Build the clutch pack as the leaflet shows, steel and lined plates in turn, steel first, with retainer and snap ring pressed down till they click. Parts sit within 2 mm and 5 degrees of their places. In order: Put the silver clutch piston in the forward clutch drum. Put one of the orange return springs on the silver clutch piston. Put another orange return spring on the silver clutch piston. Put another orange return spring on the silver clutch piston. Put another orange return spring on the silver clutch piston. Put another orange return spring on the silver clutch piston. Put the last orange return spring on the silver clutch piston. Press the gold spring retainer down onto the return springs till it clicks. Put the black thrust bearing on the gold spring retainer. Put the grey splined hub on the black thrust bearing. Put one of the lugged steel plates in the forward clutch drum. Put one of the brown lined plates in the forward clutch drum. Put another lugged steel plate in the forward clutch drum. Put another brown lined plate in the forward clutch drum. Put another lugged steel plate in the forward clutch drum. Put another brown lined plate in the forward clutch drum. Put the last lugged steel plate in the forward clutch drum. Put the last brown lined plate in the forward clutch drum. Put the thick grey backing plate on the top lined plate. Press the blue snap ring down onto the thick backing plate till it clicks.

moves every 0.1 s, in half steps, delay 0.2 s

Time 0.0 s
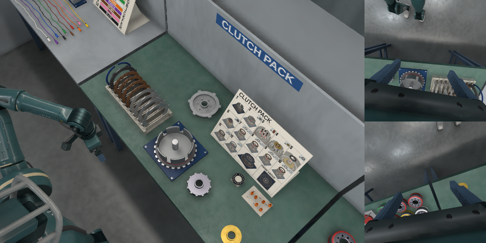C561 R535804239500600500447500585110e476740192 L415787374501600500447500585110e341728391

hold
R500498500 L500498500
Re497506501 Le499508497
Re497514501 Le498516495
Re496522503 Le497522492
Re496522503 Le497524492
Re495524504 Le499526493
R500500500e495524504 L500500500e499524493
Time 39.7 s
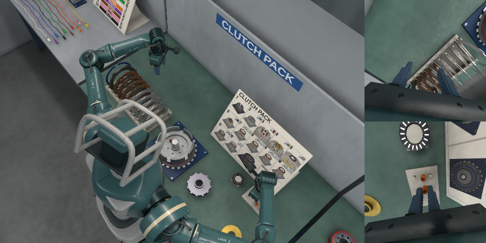C561 R578858348501600500572499569012e559787278 L470819493500600501464501407059e399778470

R416468553
R410476557499502502500
R410478557499502502500
R410478557502504501500
R410478557
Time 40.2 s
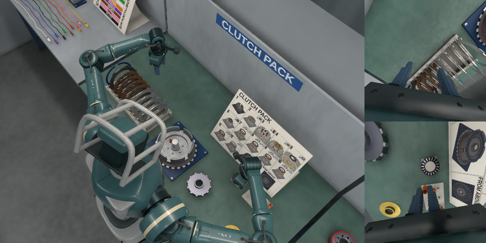C561 R558848361501600499573500568012e562784289 L470819493500600501464501407059e399779470

R410476557500502500500
R411478555500502500500e501482581
R410478557
R408480556500502500500
R407482558499504502500
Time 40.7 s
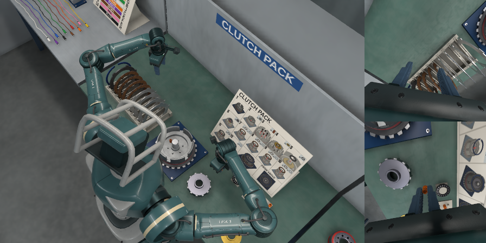C561 R534842375501600500575499566012e562780309 L470819493500600501464501407059e399779470

R410488557
R410492557502502501500
R408496556503502499500
R410500557502504501500
R413508554
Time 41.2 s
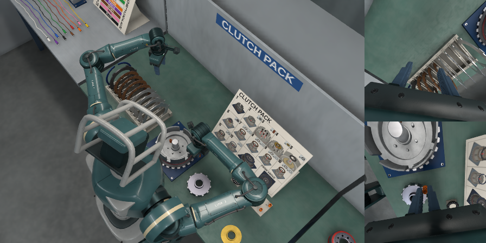C561 R510838390501600500577500564012e555779335 L470819493500600501464501407059e399779470

R434530540
R460550525
R483558511
R495554504
R500534500
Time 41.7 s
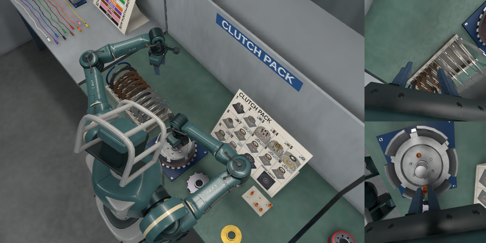C561 R493845401500600500578500563012e546783350 L470819493500600501464501407059e399779470

R501512498
hold
hold
R503510499
R503520499
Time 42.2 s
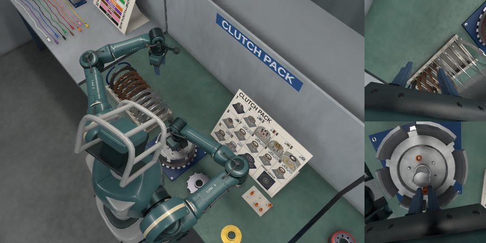C561 R493851401500600500578500563012e546786350 L470819493500600501464501407059e399779470

R503522499502500501500
R500518500
R500516500
R500514500
R500508500
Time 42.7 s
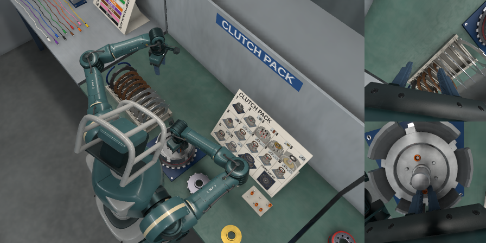C561 R493856401500600501578500563012e546788349 L470819493500600501464501407059e399779470

R500504500
hold
R500500500
R500500500500500500514
R500500500500500500508
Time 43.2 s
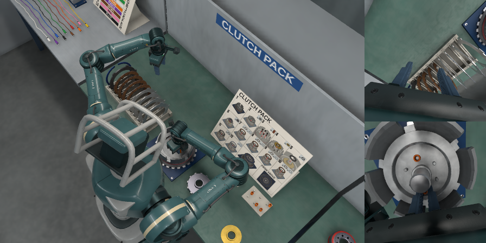C561 R493857401500600501578500563012e546789349 L470819493500600501464501407059e399779470

hold
hold
hold
hold
R500470500
R503440499
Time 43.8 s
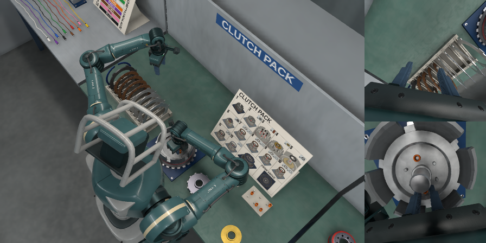C561 R493857401500600501578500563020e546789349 L470819493500600501464501407059e399779470

R517424489500504500500
R536430474498508499500
R560456457498514499500e539470437
R577486443500518500500e544484419
R587504437500520500500e544494406
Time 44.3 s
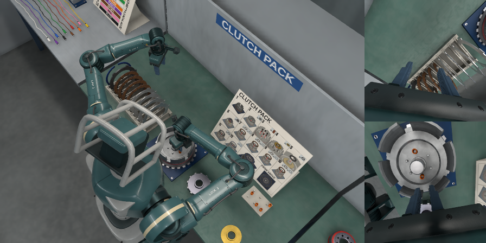C561 R500842396500600501581500559020e552780342 L470819493501600501464501407059e399779470

R588510435498522499500
R587510437497522501500
R587510437500520500500
R588514435500520500500
R587516437498520499500
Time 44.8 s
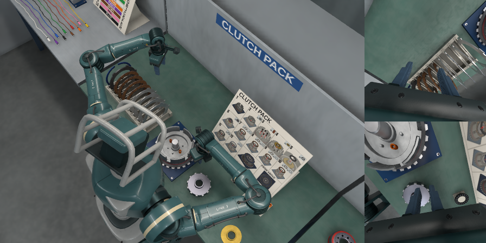C561 R523844379500600501591500542020e562781315 L470819493500600501464501407059e399779470

R587518437498520499500
R586518439498520499500
R587518437498522499500e491502417
R587518437498522499500
R587516437500520500500
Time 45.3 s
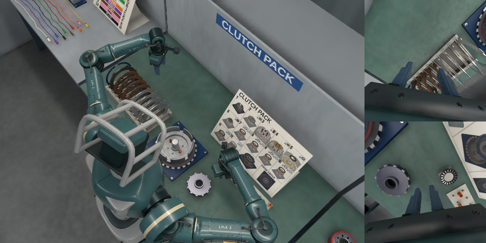C561 R546848363500600500597500524020e562783290 L470819493501600501464501407059e399779470

R587518437500520500500
R587518437498520499500
R586520439498520499500
R579524444498518499500
R568530452501516498500
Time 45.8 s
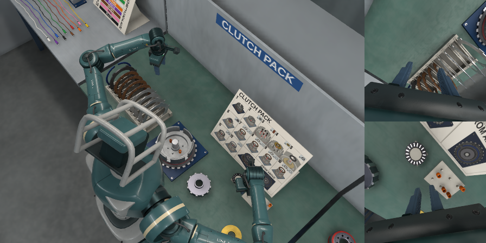C561 R569853346500600500600500506020e557785273 L470819493500600501464501407059e399779470

R542538470501510498500e495508488
R518544487e500506500
R504544497
R500540500
R498524499
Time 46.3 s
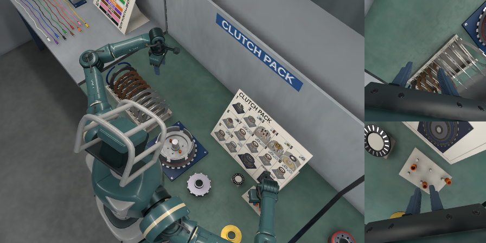C561 R579863339500600500600500498020e556788271 L470819493500600501464501407059e399779470

R500508500
hold
hold
R499500502500500500489
hold
hold
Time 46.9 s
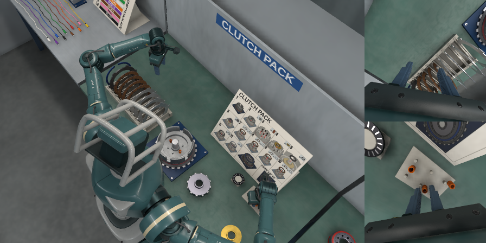C561 R579866339500600500600500498015e556789271 L470819493500600501464501407059e399779470

hold
hold
R500500500500500500497
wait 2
R500470500
R496438503
R477426522500502500500
R454436541
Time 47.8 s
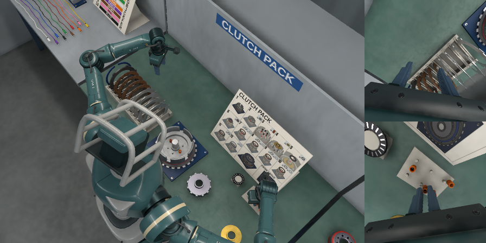C561 R578860340501600500600499498012e556787270 L470819493500600501464501407059e399779470

R433454560
R424470569500502500500e519484555
R418480572
R418478572500504500500
R418478572
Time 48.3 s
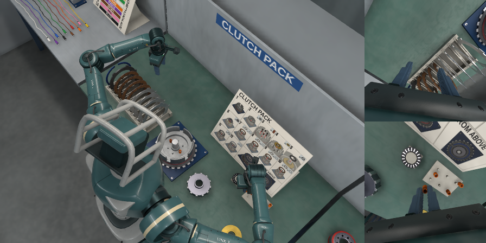C561 R561849354501600500600499497012e560783280 L470819493500600501464501407059e399779470

R418478572
R418478572502502501500
R418478572e503484589
R418478572500502500500
R418478572
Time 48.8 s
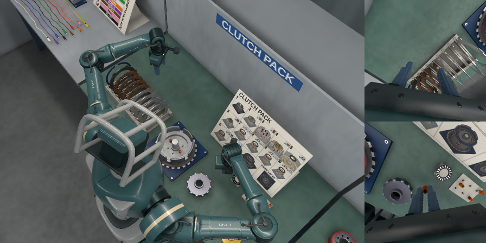C561 R540843373501600500600499494012e563780302 L470819493500600501464501407059e399779470

R419480573500504500500
R419484573
R418490572502502501500
R415494573502502501500
R415500573
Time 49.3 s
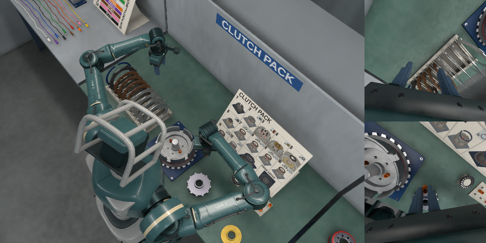C561 R518838392501600499600499492012e557778329 L470819493500600501464501407059e399779470

R417502574502502501500
R418504572
R421510570500502500500
R439530552500502500500
R461550532
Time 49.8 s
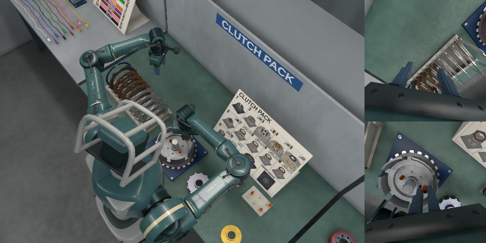C561 R496839411500600499600500490012e543779354 L470819493500600501464501407059e399779470

R484558514
R495554504
R502534501
hold
R500500500
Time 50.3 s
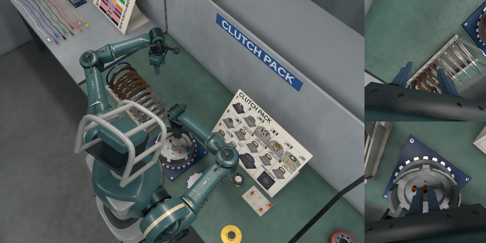C561 R491851415500600499599500490012e538785359 L470819493500600501464501407059e399779470

hold
R500502500
R500510500502500501500
R500518500
R500520500502500501500
